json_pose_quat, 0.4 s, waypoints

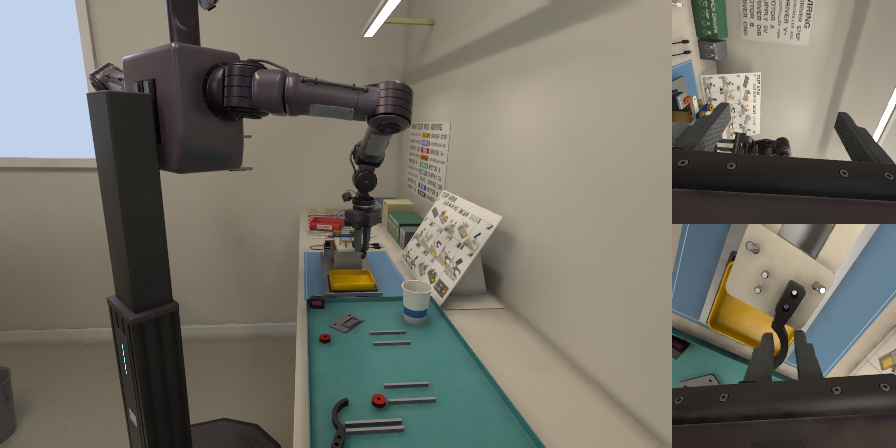R 448 -249 986, 0 0 -100, 99 -15 0, 21. L 430 304 1240, 71 -71 0, 0 0 100, 110. Base. Camera -413 -919 1349, 72 65 -26, 67 -74 2
{"right": {"position": [0.448, -0.249, 0.986], "rotation": [0.000, 0.759, 0.652, 0.000], "gripper": 0.021}, "left": {"position": [0.430, 0.304, 1.240], "rotation": [0.654, 0.653, 0.271, 0.269], "gripper": 0.110}, "base": [0.000, 0.000, 0.000]}

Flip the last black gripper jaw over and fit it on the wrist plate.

{"right": {"position": [0.446, -0.249, 0.999], "rotation": [0.001, 0.758, 0.652, -0.002]}, "left": {"position": [0.429, 0.304, 1.241]}}
